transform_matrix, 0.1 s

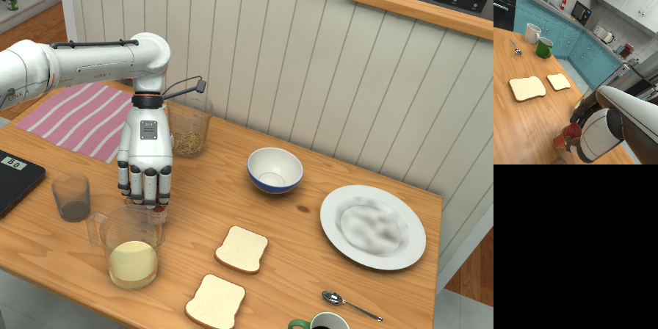R 287 -522 105, -1 -2 -100, -96 29 0, 29, tips 22 41 176, 30 91 178, 5 92 178, -18 86 173, -39 89 155. Camera -394 -322 873, 63 -38 -68, -40 -91 14
matrix: -0.289 -0.957 -0.007 0.287 -0.957 0.289 -0.017 -0.522 0.018 0.002 -1.000 0.105; gripper: 0.029; thumb: 0.022 0.041 0.176; index: 0.030 0.091 0.178; middle: 0.005 0.092 0.178; ring: -0.018 0.086 0.173; little: -0.039 0.089 0.155

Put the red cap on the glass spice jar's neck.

matrix: -0.538 -0.843 0.000 0.285 -0.843 0.538 0.003 -0.520 -0.002 0.001 -1.000 0.096; gripper: 0.014; thumb: 0.024 0.065 0.169; index: 0.029 0.079 0.175; middle: 0.006 0.084 0.176
